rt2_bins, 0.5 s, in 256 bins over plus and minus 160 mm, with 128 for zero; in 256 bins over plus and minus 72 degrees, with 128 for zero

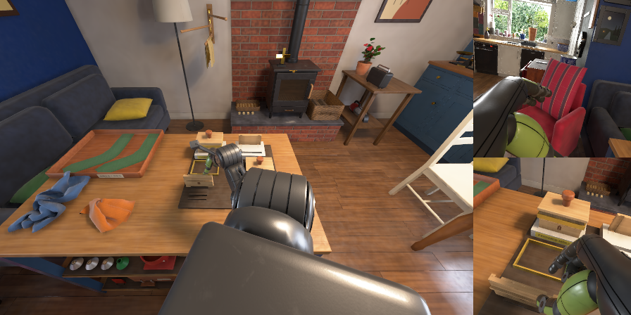R 319 -493 134, 45 13 -88, 28 -96 0, 19, tips 15 23 124, 15 71 125, 6 44 74, -10 40 66, -21 39 60. L 489 221 338, 71 -42 -56, -67 -64 -37, 96, tips 15 12 123, 21 -106 124, 4 -106 125, -13 -107 122, -28 -104 102. Base. Head -71 43. Camera 47 -79 642, 23 -69 -68, -95 -32 0

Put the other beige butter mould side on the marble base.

0 142 132 111 128 128 129 203 128 128 128 128 128 128 128 128 128 128 128 128 128 128 128 128 128 128 128 128 128 0 128 128 128 128 128 128 128 128 128 128 128 128 128 128 128 128 128 128 128 128
